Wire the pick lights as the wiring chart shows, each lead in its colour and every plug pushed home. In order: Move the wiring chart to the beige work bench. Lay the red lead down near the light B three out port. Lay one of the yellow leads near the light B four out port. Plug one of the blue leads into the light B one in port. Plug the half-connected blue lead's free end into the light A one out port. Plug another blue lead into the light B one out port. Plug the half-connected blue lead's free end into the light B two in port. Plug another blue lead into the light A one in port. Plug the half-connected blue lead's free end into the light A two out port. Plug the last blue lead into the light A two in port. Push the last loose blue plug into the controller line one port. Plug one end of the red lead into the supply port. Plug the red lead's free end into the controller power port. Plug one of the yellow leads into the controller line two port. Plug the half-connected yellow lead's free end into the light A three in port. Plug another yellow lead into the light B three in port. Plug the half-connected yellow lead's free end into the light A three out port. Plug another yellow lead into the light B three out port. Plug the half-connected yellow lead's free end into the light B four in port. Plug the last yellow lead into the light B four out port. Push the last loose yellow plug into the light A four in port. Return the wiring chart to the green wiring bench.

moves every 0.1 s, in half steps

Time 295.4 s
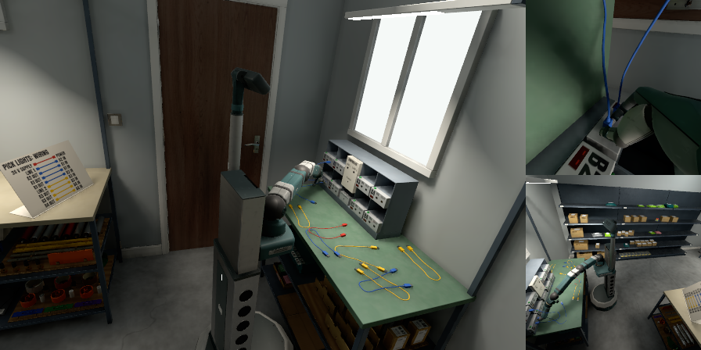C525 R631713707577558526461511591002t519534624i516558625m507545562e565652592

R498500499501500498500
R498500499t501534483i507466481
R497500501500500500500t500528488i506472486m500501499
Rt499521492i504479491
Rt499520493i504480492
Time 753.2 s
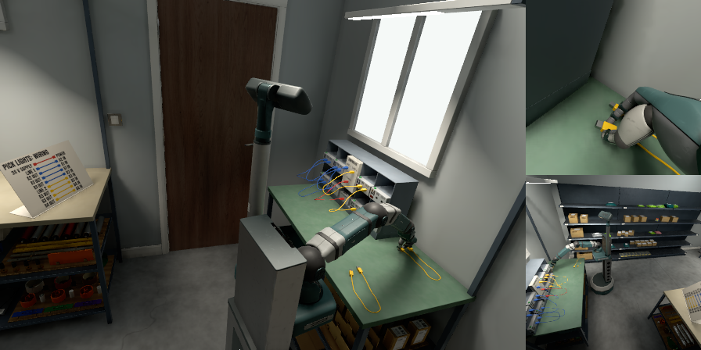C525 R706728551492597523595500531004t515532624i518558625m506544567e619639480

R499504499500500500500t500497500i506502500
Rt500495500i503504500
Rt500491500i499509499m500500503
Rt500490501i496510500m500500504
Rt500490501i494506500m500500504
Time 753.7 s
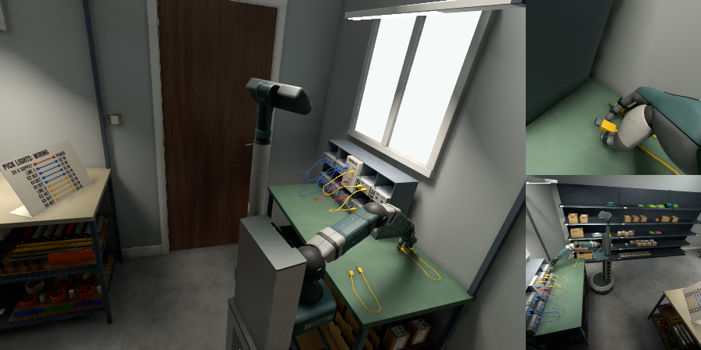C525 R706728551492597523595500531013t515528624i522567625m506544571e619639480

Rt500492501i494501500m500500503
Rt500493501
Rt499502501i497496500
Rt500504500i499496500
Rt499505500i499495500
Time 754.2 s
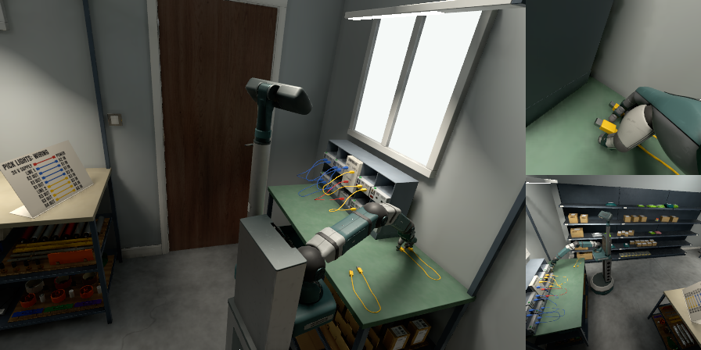C525 R706728551492597523595500531015t515525625i515566626m506544574e619639480

Rt500506500i500494500
Ri500494500
Rt500507500i501494500
R503506500t500507499i501494500
Rt500508499i501494500
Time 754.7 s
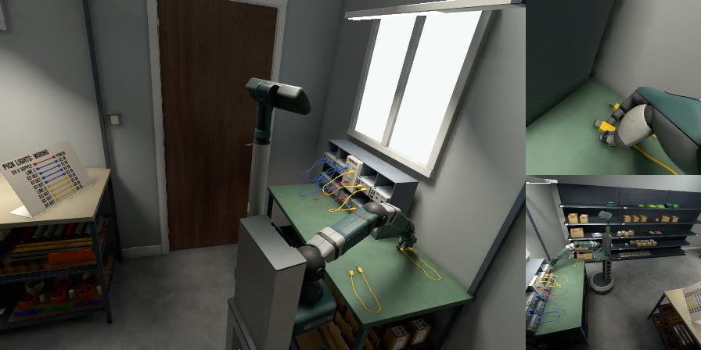C525 R706728551492597523595500531008t516528625i516558626m506544574e619639480

Rt499504499i500497499
R501504499t500512497i501491497m500500499
R501492499t501519494i503484493m500500497
R502476496t502525492i504480491
R501446489t502520493i503482492m500500497
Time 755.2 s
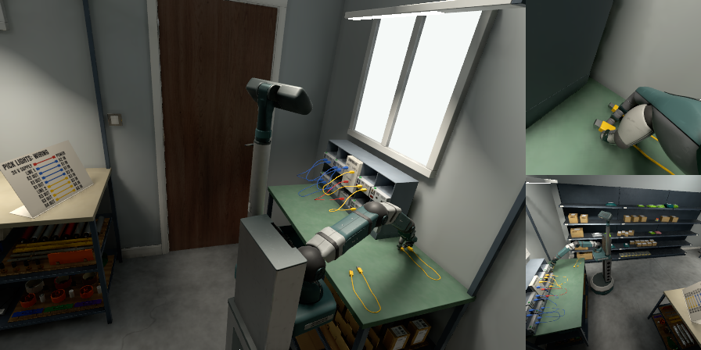C525 R706727551492597523595500531004t515531625i516556626m506544572e619637480

R500422482500502500500t501513496i502489495m500500497
R502404475503506500500t501512497i502490496m500500497
R500394470504508499500t501511497i502489496m500500497
R499384466509512498500t501510498i502490497m500500497
R498380464514516498500t501512497i502488496m500500497
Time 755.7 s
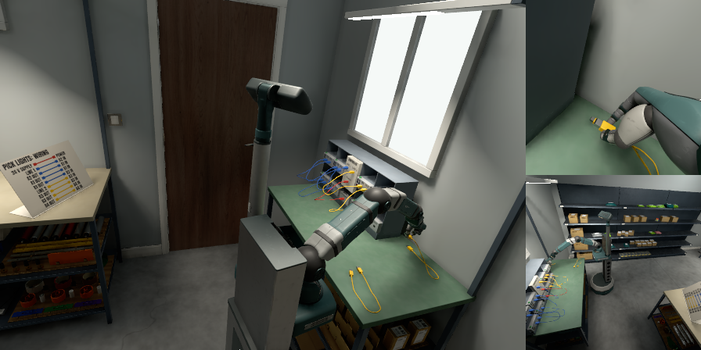C525 R706699544495596528597498525005t515531625i516557626m506544567e614618473

R496378466521522497500t501515496i502485495m500500497
R495378467530526495500t502517495i503483494m500500497
R492378467534528494500t501515495i502486494
R495378467536528495500t501512496i502488495m500501498
R496378471534524496500t501515495i501486494
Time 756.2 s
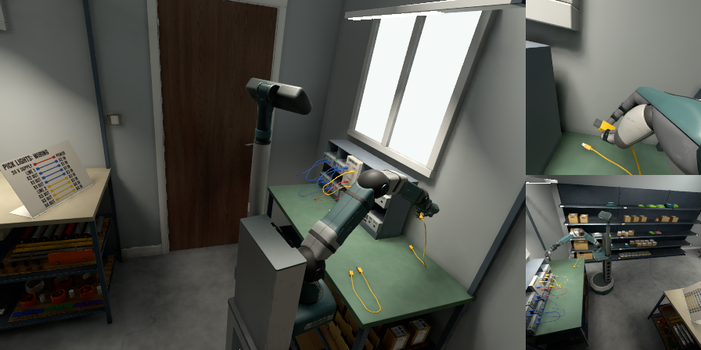C525 R705665536510584553599489499005t515531625i516557625m506545563e601598462

R496380477531520496500t502512497i502488496
R497378487526516496500t502510498i502490497
R499376493520510498500
R500376494516508500500
R499378496513506499500t501511497
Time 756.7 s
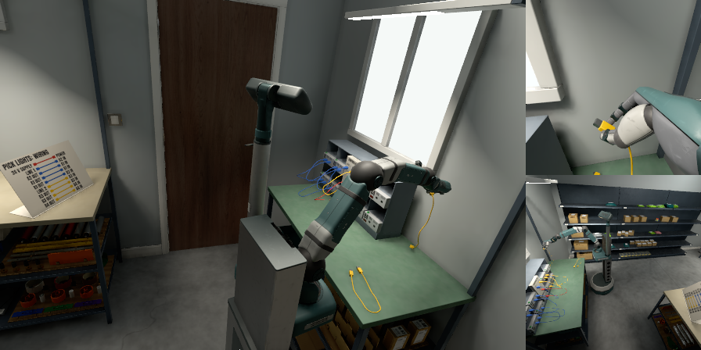C525 R705631533520570569598489482005t516531625i517557626m506545562e591589455

R500380497511506498500t501512497i501489496
R500388497511504498500
R499406499509504498500t501514496i502487495
R497424500507502499500t501516495i503485494
R497452500506502500500t501514496i502487495
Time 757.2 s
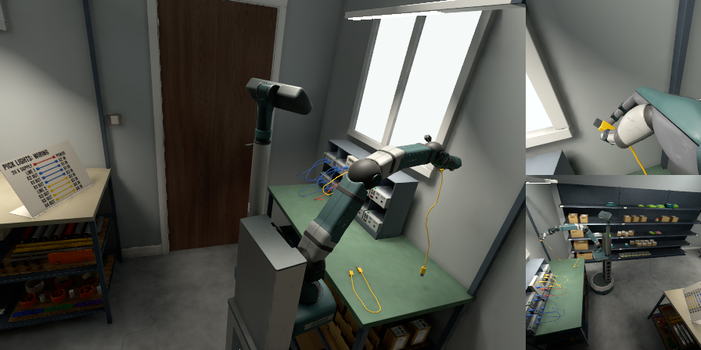C525 R705603533524563574597490478005t516531625i516556626m506545562e589587453

R500474500t501510497i501490497
R500490500501500499500
hold
R500500500i502489496
hold
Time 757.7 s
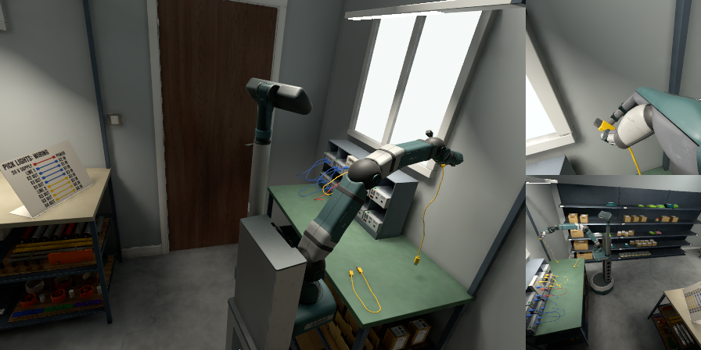C525 R705599533524562575597490477005t516531625i516557626m506545562e589587453

hold
hold
hold
hold
hold
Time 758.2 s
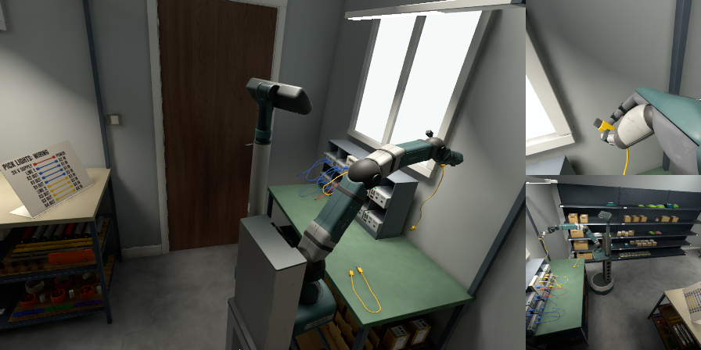C525 R705599533524562575597490477005t516531625i516556626m506545562e589587453

hold
hold
hold
hold
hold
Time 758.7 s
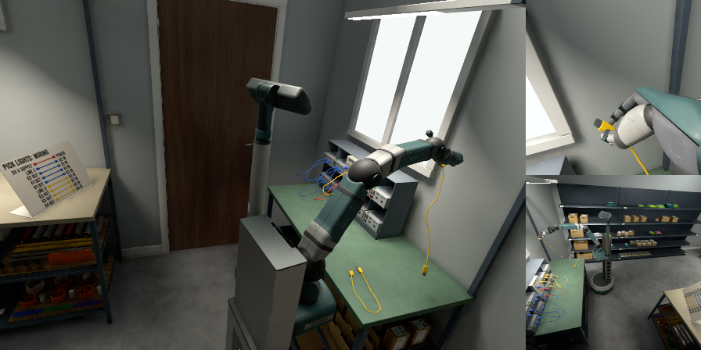C525 R705599533524562575597490477005t516531625i516556626m506545562e589587453

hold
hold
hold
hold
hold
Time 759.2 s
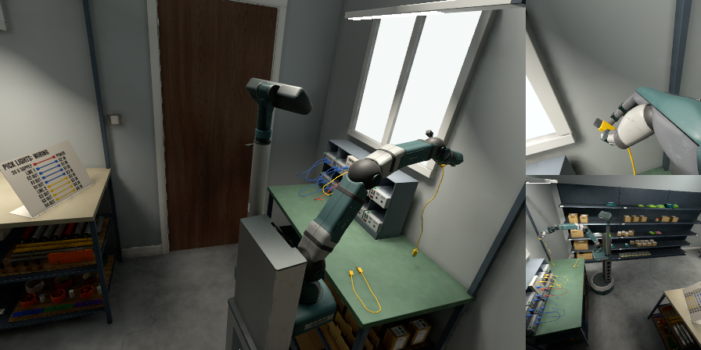C525 R705599533524562575597490477005t516531625i516556626m506545562e589587453

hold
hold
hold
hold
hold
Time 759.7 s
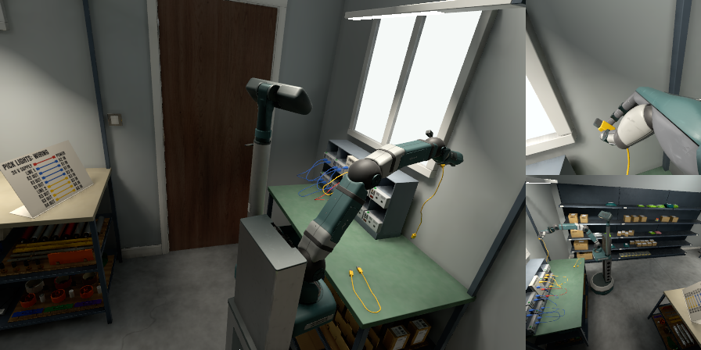C525 R705599533524562575597490477005t516531625i516556626m506545562e589587453

R466500501512506516500
R428502503525514534500
R399500504533518543500t502512497i502489496
R391502506534522547500t502514496i502487495
R391508506531522550500t502516495i502485494
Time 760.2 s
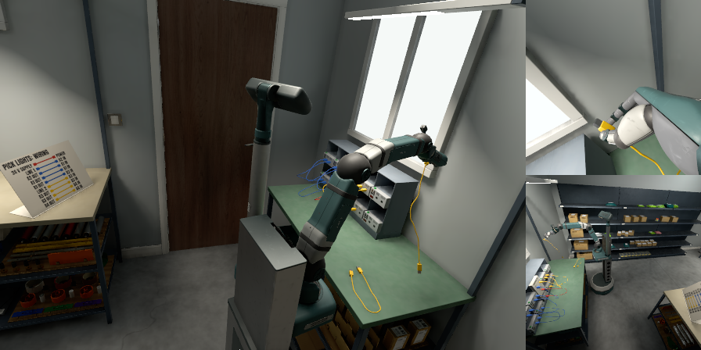C525 R685599534518549585591525466005t516531625i516556626m506545562e576581448

R393516506527522548500t502518494i503483493
R408528504520518538500t502520493i503481492
R427542505512512529500t502522493i504479491
R446556505507506520500
R457566506502502514500
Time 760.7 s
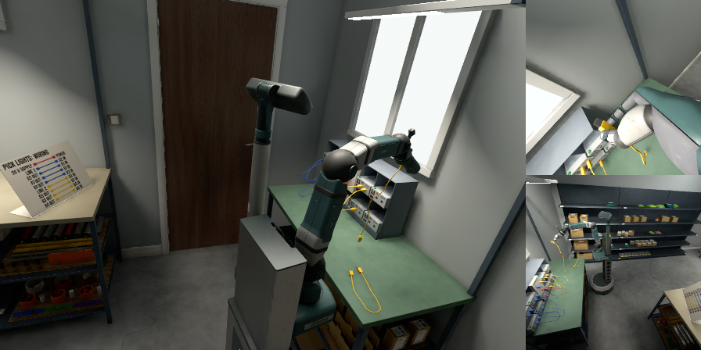C525 R663608535518539590572557461004t516531625i516556625m506545562e563577441

R459570505495498512500
R459574505492498515500
R453576504489498521500
R446578508486498523500
R443578508483498526500
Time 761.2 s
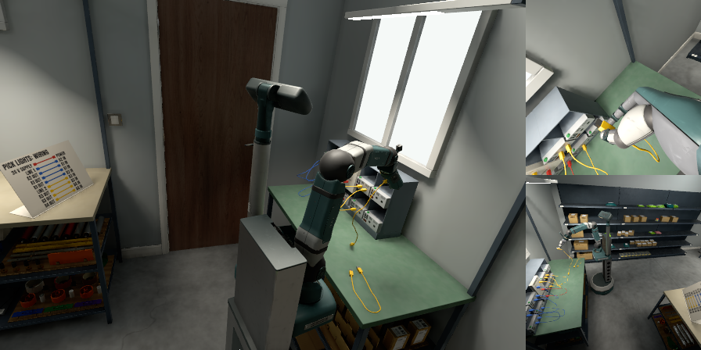C525 R652627535511547588564564458004t516531625i516556626m506545562e561577440

R440578508481500527500
R440576508480500528500
R439576509478498527500
R440576510479498524500
R439576509479500524500
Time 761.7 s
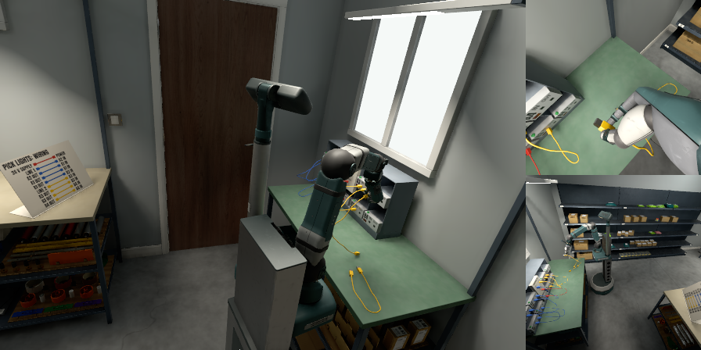C525 R636649537497562578547570446004t516531625i516556626m506545562e564578446

R439576509476500524500
R440578508475500523500
R446580508473500521500
R448582508473500521500
R450584507470500521500t502518494i504482492
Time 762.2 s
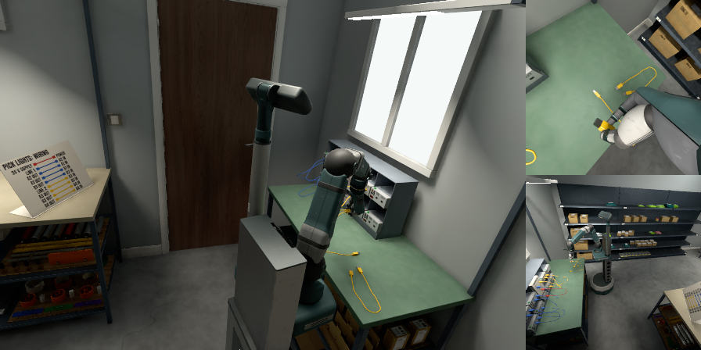C525 R618673538481578560531563429004t516531625i516556626m506545562e570582457

R453586507471502518500t501512497i502488496
R464582511472502517500t501510497i500490496
R479578516475504514500
R506572524480506510500t503510497
R530566534485506508500
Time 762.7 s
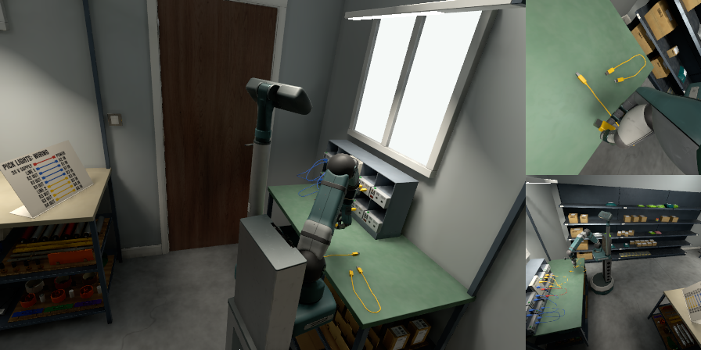C525 R610696542471587540520547414005t516531625i516557625m506545562e578593476

R554562537493508504500t502511497i502489496
R567560537497510503500t501514496i502487495
R563558529500510500500t501516495i503485494
R555558523501508499500t501518494i503483493
R547556517501506499500t502520493i504481492
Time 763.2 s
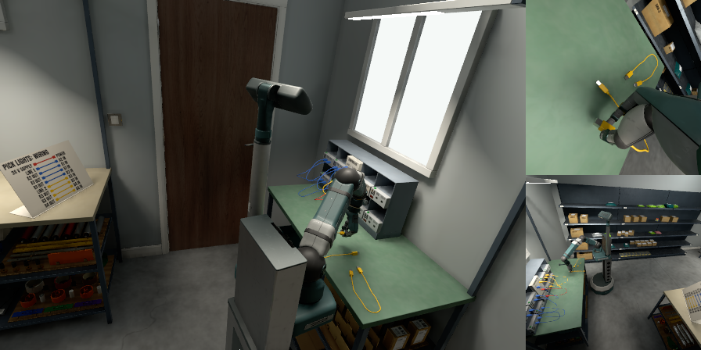C525 R625712551472588538512543411005t516531624i517556625m506545562e590611490

R540554512501506499500t502522493i503479491
R535544509t502521493
R534532508501504499500t506520493i495479489
R531522508501504499500t508516495i497481491
R526518509501504499500t509515496i500484493
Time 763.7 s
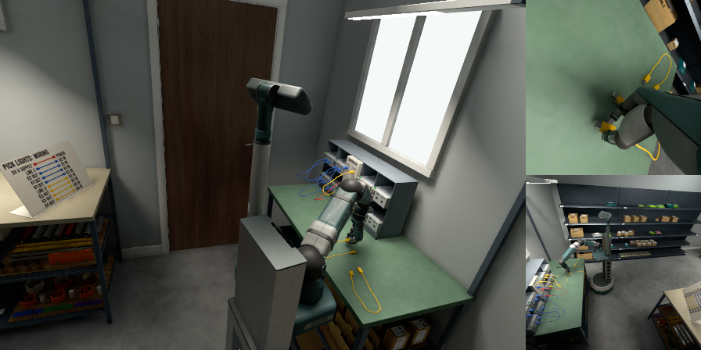C525 R635723553473588540509543410004t513532624i518556625m506545562e597623494

R522514507t507514496i501487495
R518510505501502499500t504510497i498490496
R510506502t502511497
R503502500500502500500t500508498i500493498
Rt500503499i501497499
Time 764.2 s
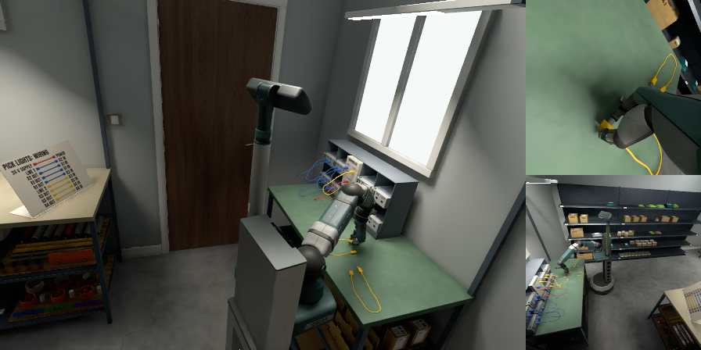C525 R639726555474588541507544410006t519530625i517556625m506545562e599627495

Rt500499500i501501500
Rt500497500i501502500
Rt500495500i501504500
Rt498488499i499515499m500499505
Rt497492500m500498507
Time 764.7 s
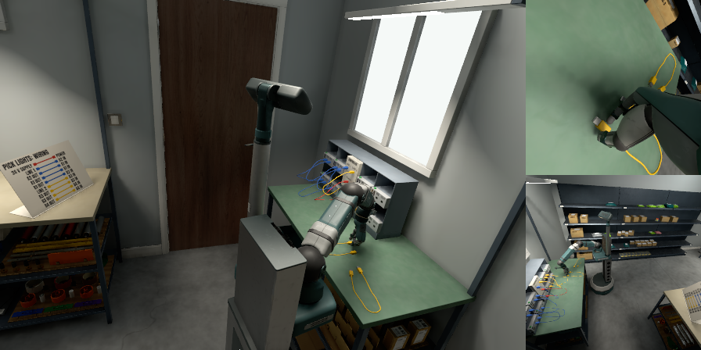C525 R639726555475588541507544410012t519526625i518560626m506545563e599627495

Rt497497500i498509500m500499508
R500500500i498506501m500500506
Rt499502500i498505501m500500505
R500500500i498505501
R502486496i498505501
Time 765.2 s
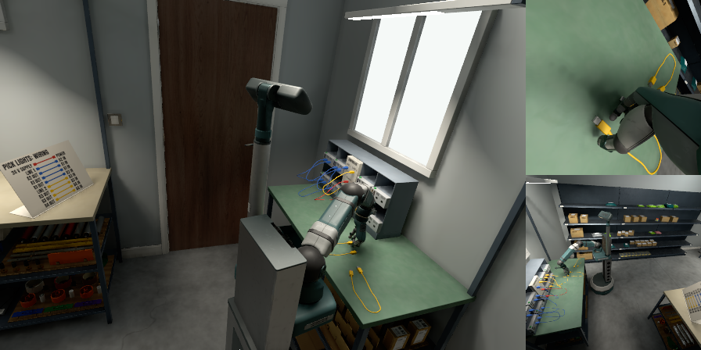C525 R639726555475588541507544410021t515521625i516570625m506543573e599627495

R505470493i499505501
R506456489500502500500i500501500
R505452488i501498500
R506454489500502500500
R505462490
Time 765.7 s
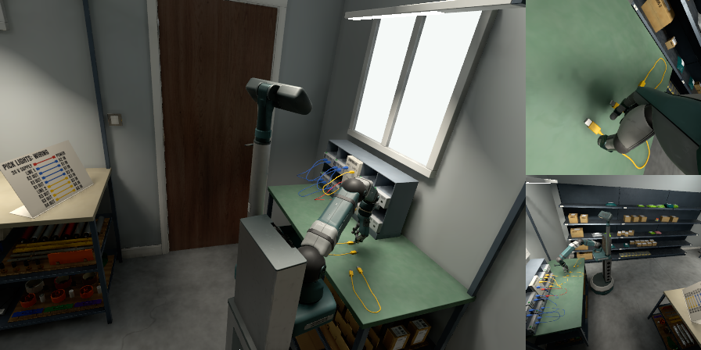C525 R641716553475588541506544410022t515521625i515573626m507543574e598621491

R503478495
R501492499
hold
hold
R500474500
